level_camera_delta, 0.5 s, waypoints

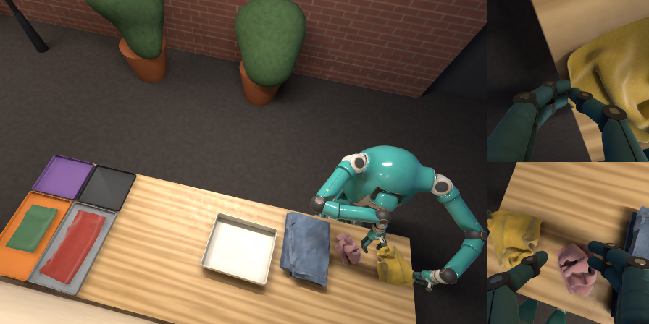R 763 1431 284, 9 88 -46, -99 4 -12, 52, tips 0 -35 145, 12 34 146, -12 34 147. L 1099 1635 154, -5 100 3, -83 -6 55, 0, tips 0 9 147, 12 -5 147, -12 -7 148. Base. Camera 2483, 5 87 48, 100 -5 0

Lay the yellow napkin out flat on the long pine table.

R500500500500500500495t500504500i500496500m500496500 L498492502500500500500t500470482i500522487m500523487 B500500500
